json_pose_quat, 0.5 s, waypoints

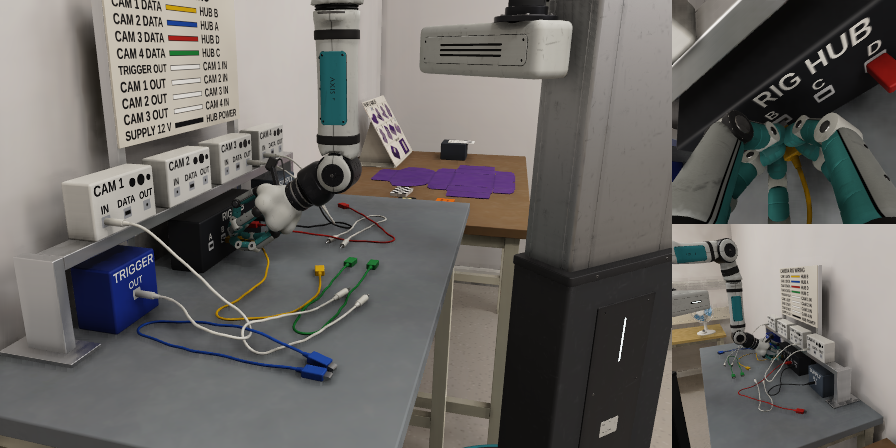R 329 516 58, 60 59 -54, -38 -39 -84, 14, tips 0 -10 142, 9 -2 141, 13 10 143, -16 10 143, -7 -1 140. Base. Camera -721 848 401, 85 -45 -29, -47 -88 0
{"arm": {"position": [0.329, 0.516, 0.058], "rotation": [0.441, -0.811, 0.335, -0.186], "gripper": 0.014, "thumb": [0.000, -0.010, 0.142], "index": [0.009, -0.002, 0.141], "middle": [0.013, 0.010, 0.143], "ring": [-0.016, 0.010, 0.143], "little": [-0.007, -0.001, 0.140]}, "base": [0.000, 0.000, 0.000]}

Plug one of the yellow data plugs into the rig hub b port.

{"arm": {"position": [0.325, 0.515, 0.058], "rotation": [0.414, -0.828, 0.339, -0.171], "gripper": 0.043, "thumb": [0.000, -0.029, 0.146], "index": [0.027, -0.009, 0.146], "middle": [0.017, 0.026, 0.147], "ring": [-0.017, 0.027, 0.147], "little": [-0.027, -0.009, 0.146]}}
